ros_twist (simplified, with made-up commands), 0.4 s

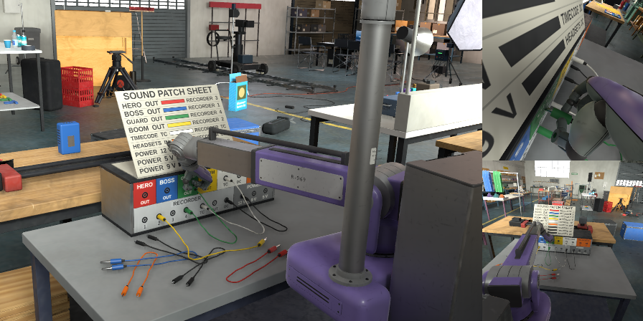R 795 110 131, 32 13 -94, 12 -99 -10, 0, tips 17 36 104, 19 59 105, 7 33 70, -8 29 64, -17 31 57. Base. Camera -752 900 751, 81 -52 -28, -53 -85 4

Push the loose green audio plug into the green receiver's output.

twist: {linear: {x: 0.015, y: 0.004, z: 0.002}, angular: {x: 0.00, y: 0.00, z: 0.00}}
gripper: {position: 0.000}
thumb: {thumb_x: 0.000, thumb_y: 0.000, thumb_z: 0.000}
index: {index_x: 0.000, index_y: 0.000, index_z: 0.000}
middle: {middle_x: 0.000, middle_y: 0.000, middle_z: 0.000}
ring: {ring_x: 0.000, ring_y: 0.000, ring_z: 0.000}
little: {little_x: 0.000, little_y: 0.000, little_z: 0.000}
cmd_vel: {linear: {x: 0.000, y: 0.000}, angular: {z: 0.000}}
